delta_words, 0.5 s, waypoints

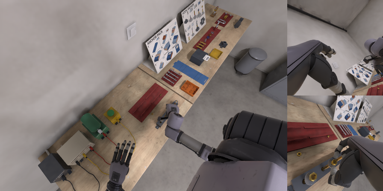R 167 854 296, 0 100 0, 15 0 99, 13, tips 15 26 109, 22 65 109, 5 44 67, -12 41 59, -27 38 53. L -64 675 41, 28 43 86, -13 91 -40, 96, tips 15 12 123, 26 -105 124, 5 -106 125, -16 -106 122, -40 -102 103. Base. Head -52 63. Camera 1754, 0 89 45, 100 0 0

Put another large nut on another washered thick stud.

R up 3 close 1t500501499i500501500m500500506r500499506l500499505 L right 0t500500500 B500500500
